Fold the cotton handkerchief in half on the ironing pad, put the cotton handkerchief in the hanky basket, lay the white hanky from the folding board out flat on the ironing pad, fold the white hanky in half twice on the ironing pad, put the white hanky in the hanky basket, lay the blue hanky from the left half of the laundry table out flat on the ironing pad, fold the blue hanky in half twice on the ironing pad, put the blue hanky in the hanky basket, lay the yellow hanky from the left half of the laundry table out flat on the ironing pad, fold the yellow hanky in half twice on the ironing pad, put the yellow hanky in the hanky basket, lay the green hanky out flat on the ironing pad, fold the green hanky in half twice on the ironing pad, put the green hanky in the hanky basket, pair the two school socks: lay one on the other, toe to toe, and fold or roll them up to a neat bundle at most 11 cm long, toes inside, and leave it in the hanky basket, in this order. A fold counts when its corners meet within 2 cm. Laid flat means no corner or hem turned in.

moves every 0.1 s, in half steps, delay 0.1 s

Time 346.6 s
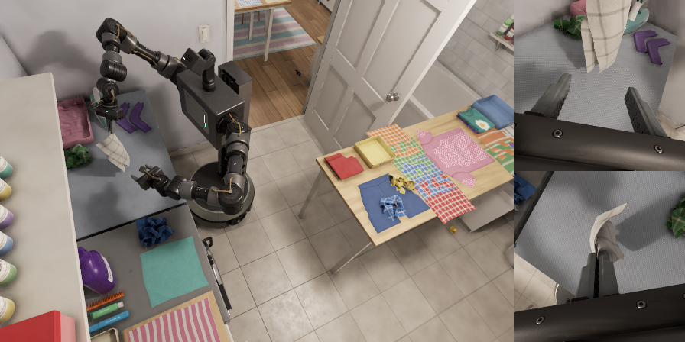C556 R357772479489592463407504537002e355701566 L391797442431542559565500576070e502760389

R498494506501560480500e509496489
R498494506501560480500
R498494506501560480500
R496494505500560482500
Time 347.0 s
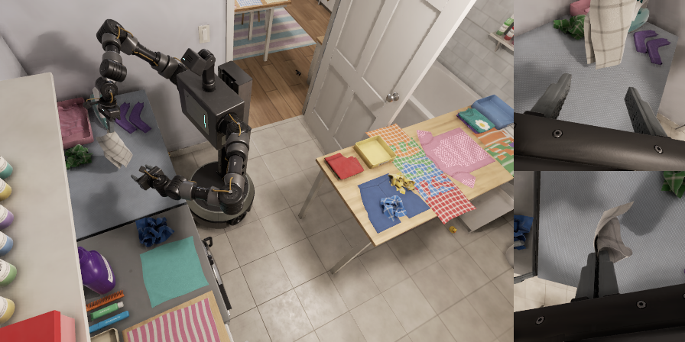C556 R356771480488594469437517576002e356701563 L391797442431542559565500576070e502760389

R496494505499560483500
R495496506497562485500
R495494506497562487500e508496491
R495494506497562487500e510494488
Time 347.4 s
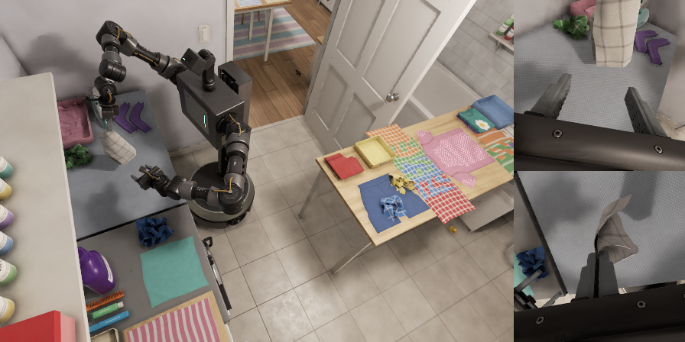C556 R355770481486595473472523593002e356701562 L391797442431542559565500576070e502760389

R495494506497562487500e516486490
R495494506499562489500e521484491
R495494506499562489500e522486490
R496494507497564487500e522484492
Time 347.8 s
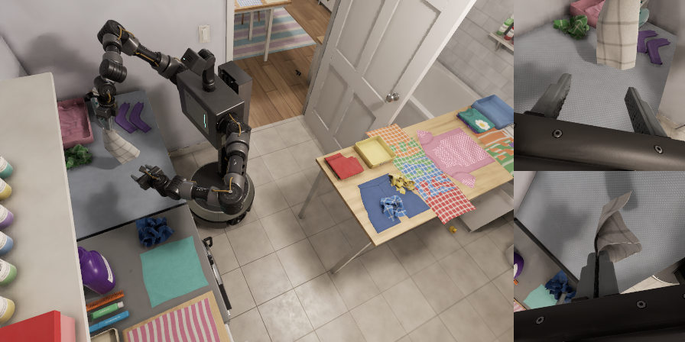C556 R354769482484596478517525595002e359699560 L391797442431542559565500576070e502760389

R496494507496564489500e518486491
R496494507498562490500e512492489
R496494507498556490500e516490490
R496496505498550490500e516490493
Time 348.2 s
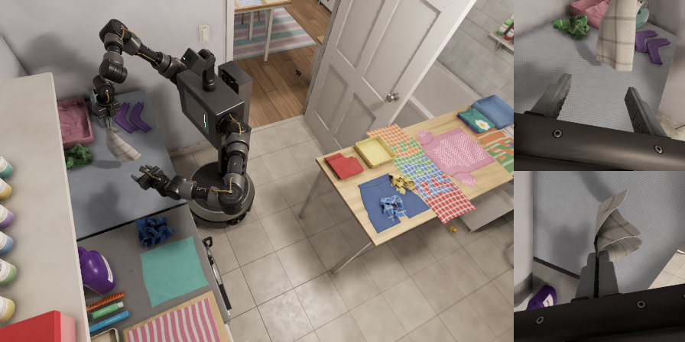C556 R353768484483597484559523578002e363696558 L391797443431542559565500576070e502760389

R497496503498538493500
R499498502500526494500
R500498503500514497500
hold
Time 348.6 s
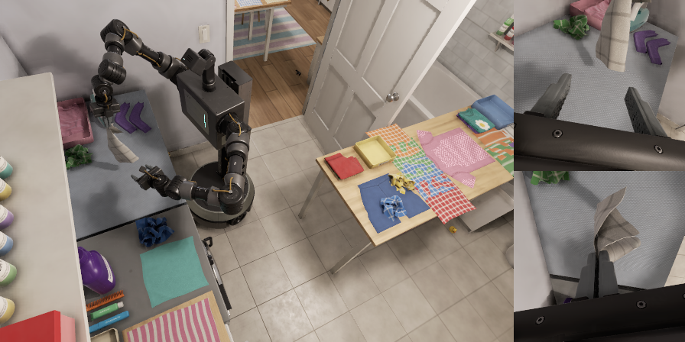C556 R353767484484598487577521560002e365695556 L391797442431542559565500576070e502760389

R500500500
R500500500
hold
hold
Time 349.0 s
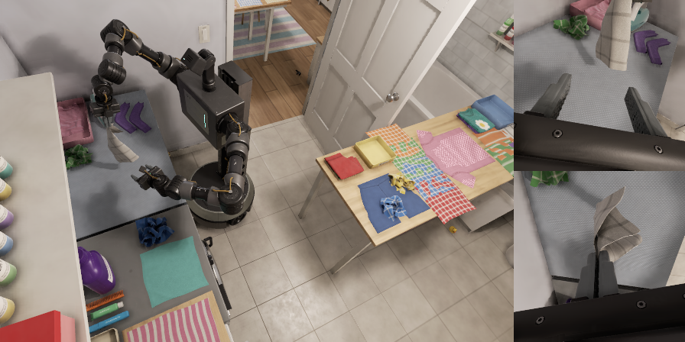C556 R353767484484598487577521560002e365695556 L391797442431542559565500576070e502760389

hold
hold
hold
hold
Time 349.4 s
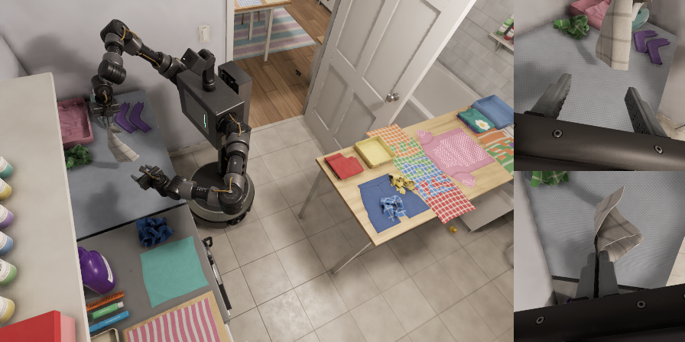C556 R353767484484598487577521560002e365695556 L391797442431542559565500576070e502760389

R500500500500502500500 L499502502
R500498497500506500500 L496504505499496502500
R501498496500510500500 L492506509497494503497
R501498493500516500500 L488510514498492506507
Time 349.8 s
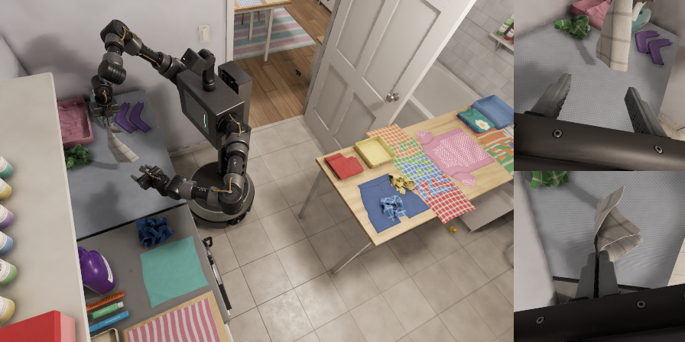C556 R353767484483598488580521557002e365695555 L390798443429542557563501578067e501760389

R499498492500520500500e517492486 L485514518498488506500
R499496489500526500500e528488482 L481520523498486506500
R500494487500530500500e526492478 L478520526496484507497
R500494487500534500500e522498474 L477524528495482509500
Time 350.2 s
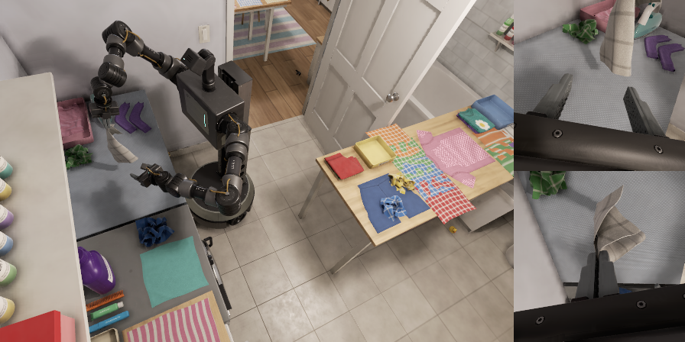C556 R353766482482598490587521545002e368694552 L387801447424540551557505582067e499763389

R500494487500534500500e519500471 L476522529495480509504
R500496487500534500500e524498471 L476524529495480509500
R500496487500532500500e530496473 L477522528495482509500
R500496487499528502500e526498475 L481520523496484507500
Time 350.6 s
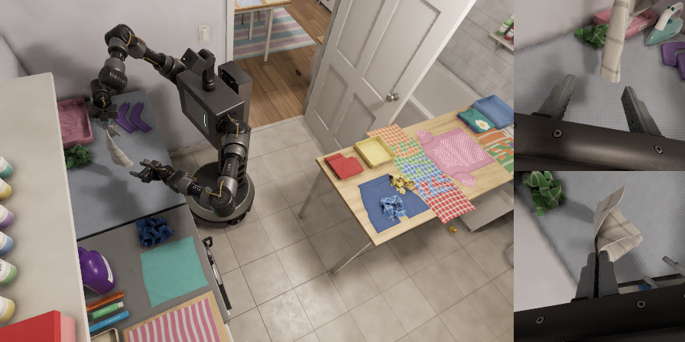C556 R353765479480598496596520520002e375694545 L381806454414536537543512589061e491770390

R501494490499524502500e518502479 L483516520498486506500
R501496493500518500500e510502482 L487512515498488506500
R498498496500512500500 L490508512499492504495
R498500499500508500500
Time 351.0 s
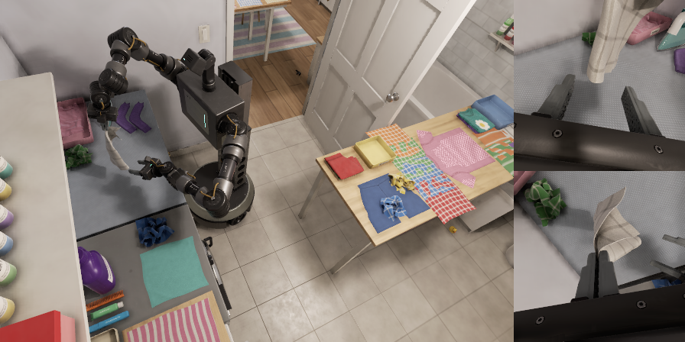C556 R353764477479598498598521507002e377694542 L379809457410533529536514592061e486774391

R500500500 L499502504499498502495
L500500503
L499500502500500500500
hold
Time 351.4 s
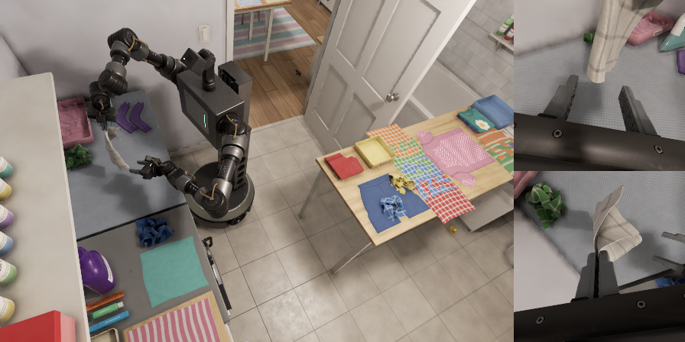C556 R353764477479598498598521505002e377694541 L378809457410533528534515593054e485776392

L500500500
hold
hold
hold
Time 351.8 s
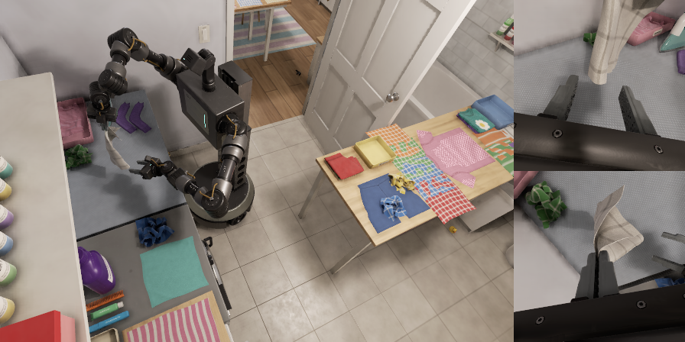C556 R353764477479598498598521505002e377694541 L378809457410533528534515593054e485776392

hold
hold
hold
hold
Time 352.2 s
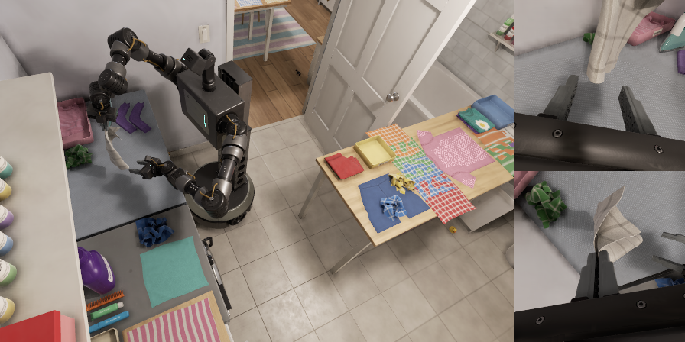C556 R353764477479598498598521505002e377694541 L378809457410533528534515593054e485776392

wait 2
L487504503501504498500
L475508505503510497500
L461512506505514497500
L452514507505516497500
